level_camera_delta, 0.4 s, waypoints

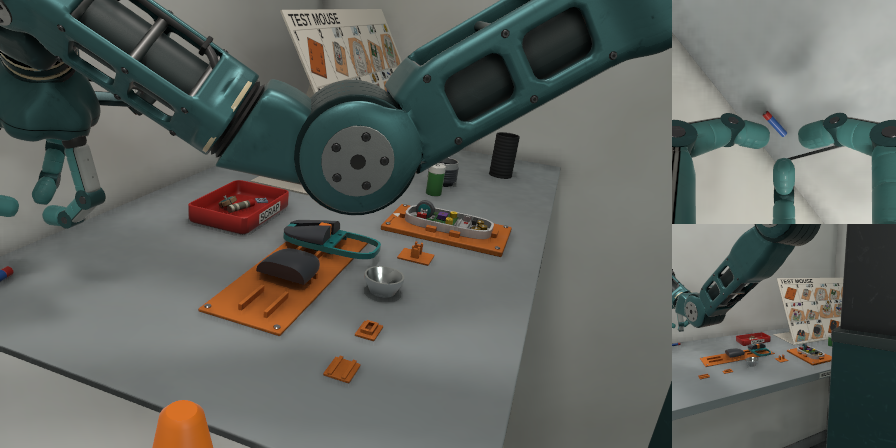R -271 228 530, -19 98 8, 12 11 -99, 28, tips 0 -22 136, 19 11 136, -19 11 136. Base. Camera 307, 3 38 93, 100 -8 0

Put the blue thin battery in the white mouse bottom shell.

R475523493500500501500t500500500i500500500m500500500 B500500500
